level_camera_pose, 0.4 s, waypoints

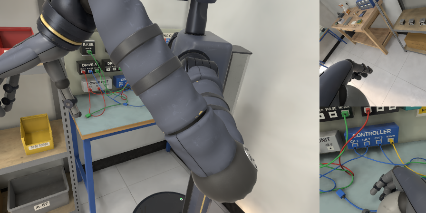R -53 586 1256, -66 74 -10, -15 0 99, 17, tips 15 24 124, 15 69 125, 7 43 74, -10 40 66, -21 40 59. L -188 184 312, 0 100 0, 100 0 3, 96, tips 15 12 123, 21 -106 124, 4 -106 125, -13 -107 122, -28 -104 102. Base. Camera 666, 4 46 89, 100 -9 0
R487647564434574490485500599017t500500500i500500500m500500500r500500500l500500500 L453546328500600500600500503096t500500500i500500500m500500500r500500500l500500500 B500500500

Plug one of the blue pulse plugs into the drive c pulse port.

R467636562435575513520500598016r500500499
